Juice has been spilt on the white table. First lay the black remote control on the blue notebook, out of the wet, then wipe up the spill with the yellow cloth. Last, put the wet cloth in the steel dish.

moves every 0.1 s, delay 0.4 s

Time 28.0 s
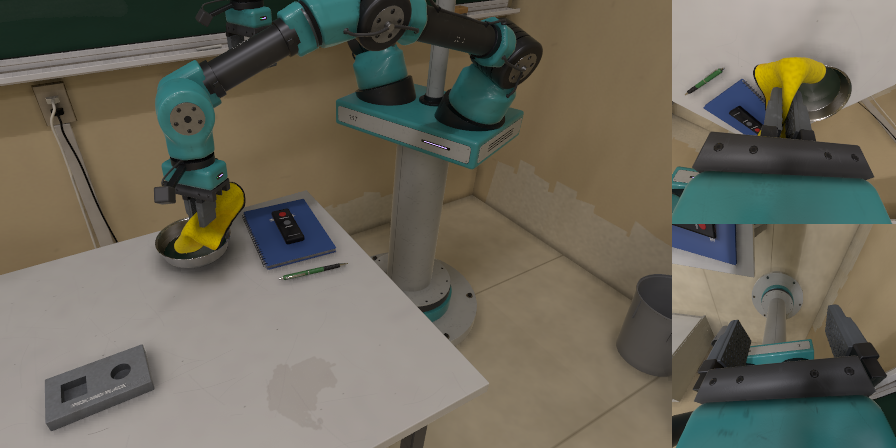C535 R450572508500600499426500567094 L436615415498600495407500537009

L479498520502500499500
L472503528502500499500
L471514529503501499500
L475525525
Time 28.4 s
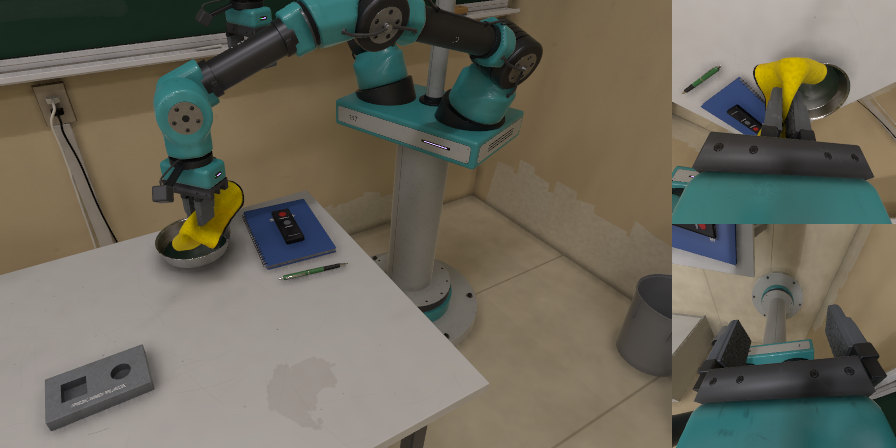C535 R450572508500600499426500567094 L434615417498600496407500537009

L486534514501500499500
L494538506
L498540501
L499537500
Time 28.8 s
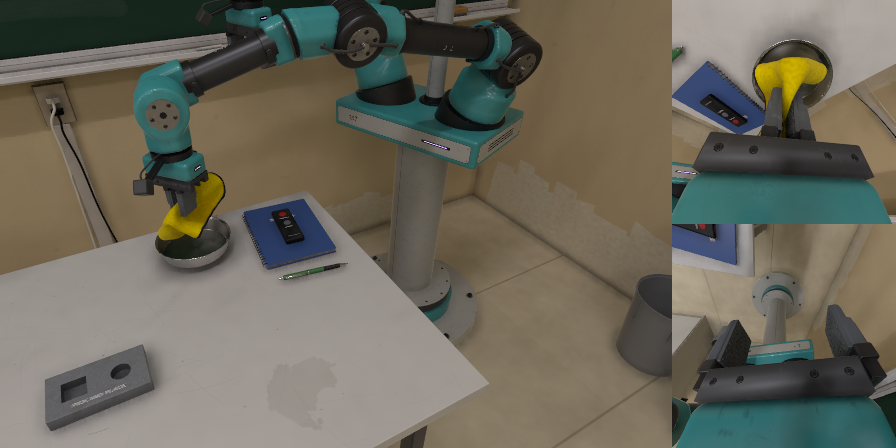C535 R450572508500600499426500567094 L422620430500600500407500538009

L501532500
L501525500
L500518500
L500513500
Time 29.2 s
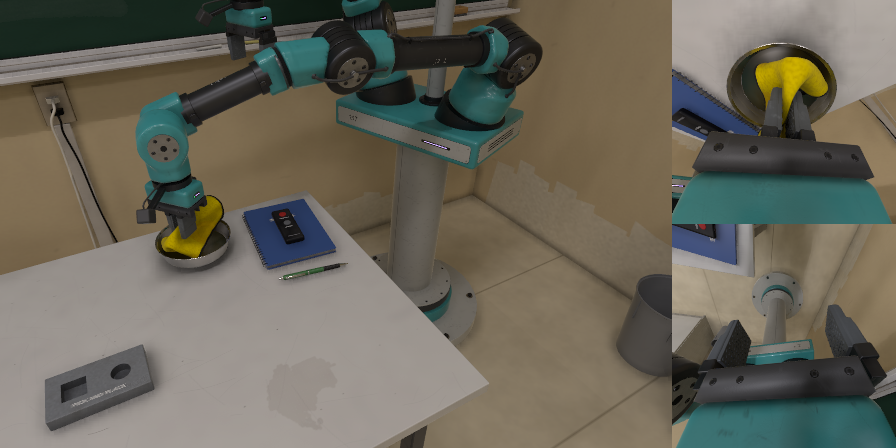C535 R450572508500600499425500567094 L420635431500600500407500537009

hold
hold
hold
L500510501500500500540
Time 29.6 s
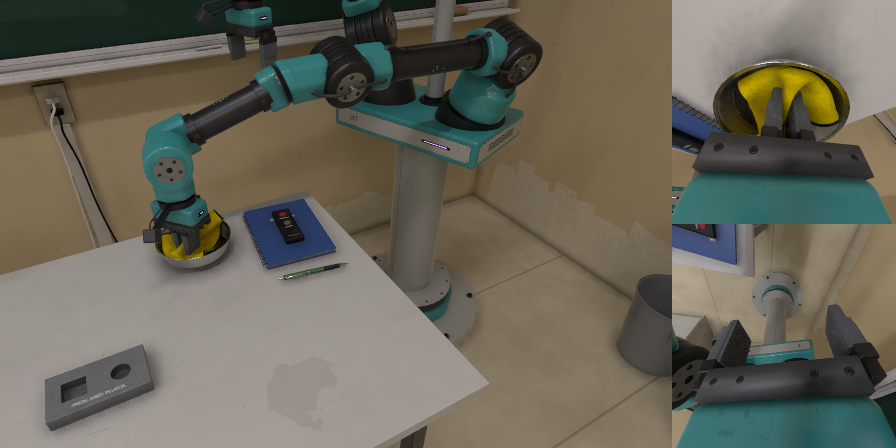C535 R450572508500600499426500567094 L420643431500600500407500537009

L500510501500500500540
L501509501500500500538
hold
hold
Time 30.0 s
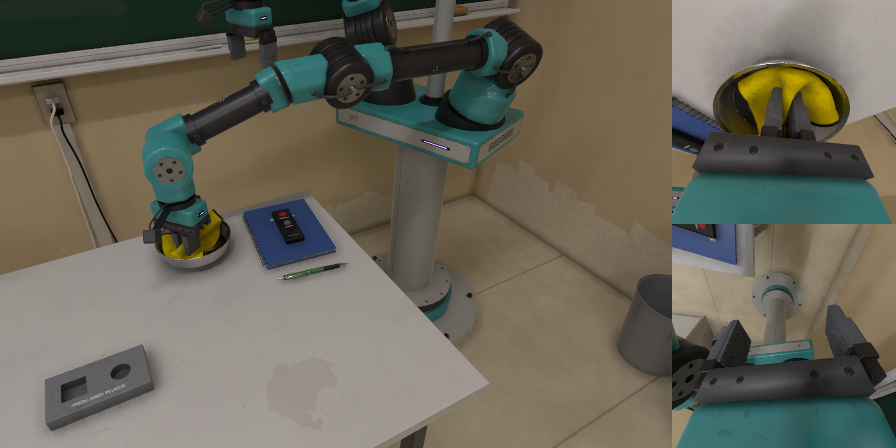C535 R450572508500600499426500567094 L420643431500600500407500537016

L500506500
hold
hold
L501504501
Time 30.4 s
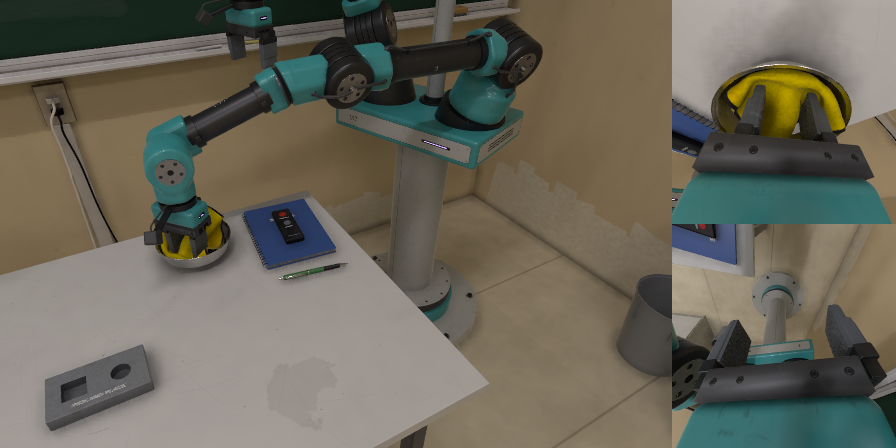C535 R450572508500600499426500567094 L420644431500600500407500537047

L501499501
L501490500
L500477500
L501466501
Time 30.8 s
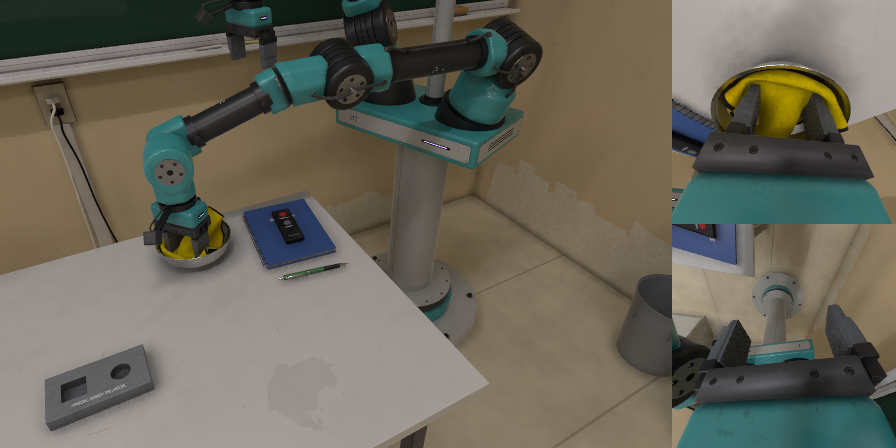C535 R450572508500600499426500567094 L420644431500600500407500537054

L504461503
L510460505
L518461511
L524464515
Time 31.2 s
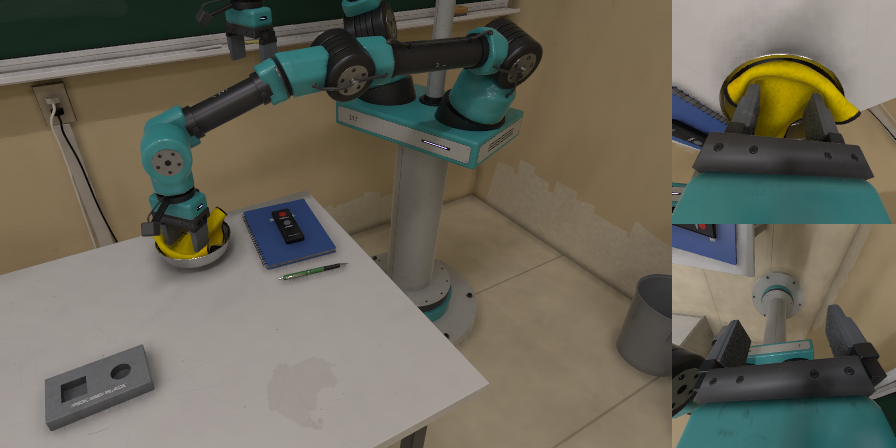C535 R450572508500600499426500567094 L420635431500600500407500537054

L526469516
L524475514
L516484510
L510490506
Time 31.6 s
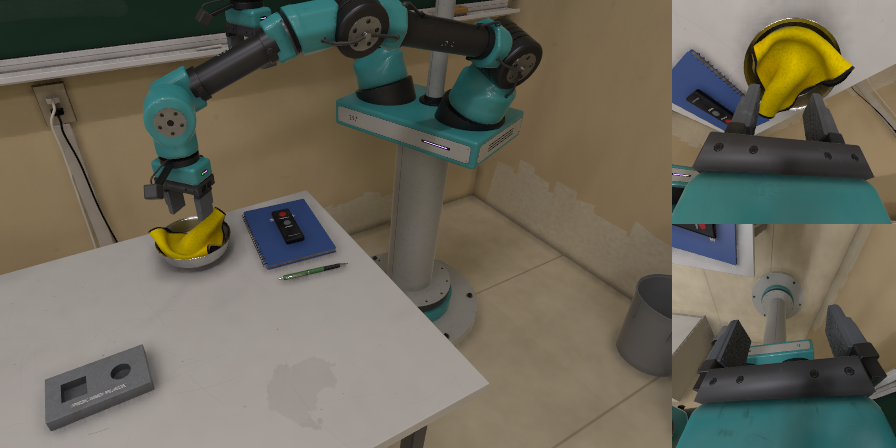C535 R450572508500600499426500567094 L427619436500600500407500537054

L504496503
hold
hold
hold
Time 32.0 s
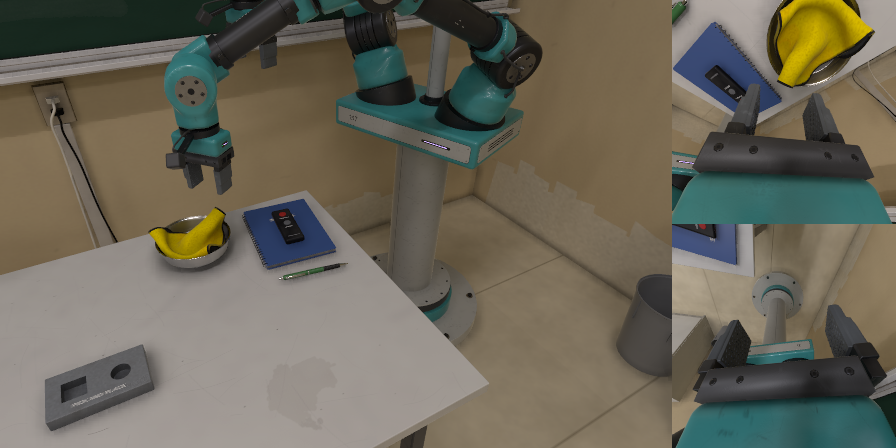C535 R450572508500600499426500567094 L435611440500600500407500537054

hold
hold
hold
hold
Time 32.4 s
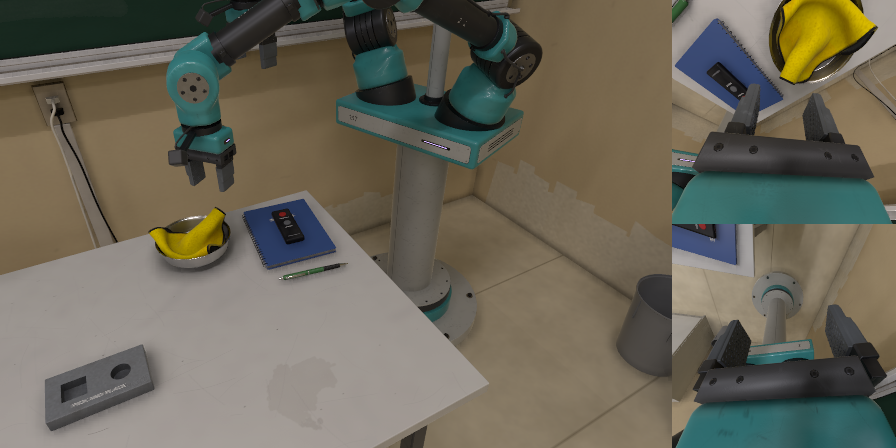C535 R450572508500600499426500567094 L435610440500600500407500537054

hold
hold
hold
hold
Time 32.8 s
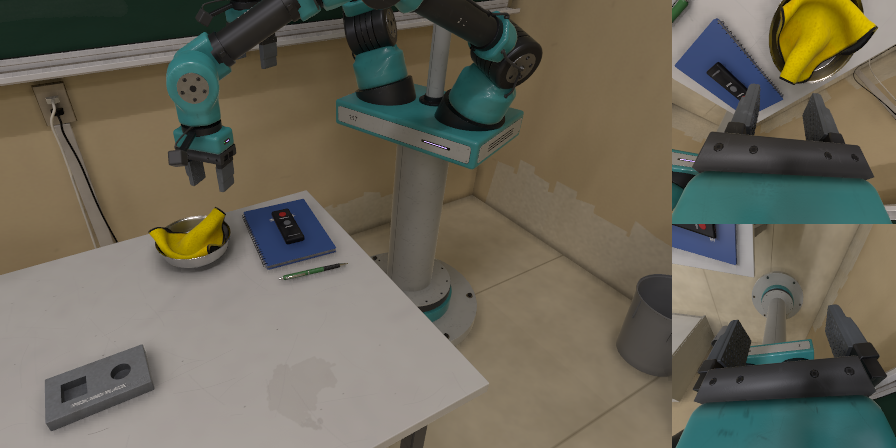C535 R450572508500600499426500567094 L435610440500600500407500537054

hold
hold
hold
hold
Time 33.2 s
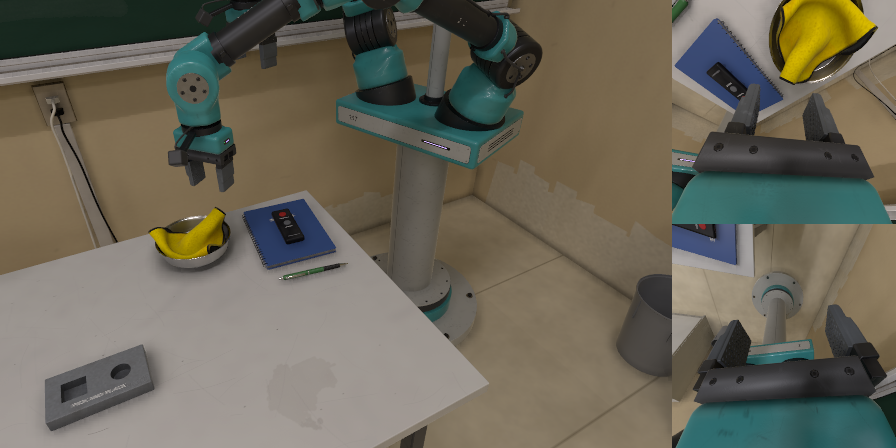C535 R450572508500600499426500567094 L435610440500600500407500537054

hold
hold
hold
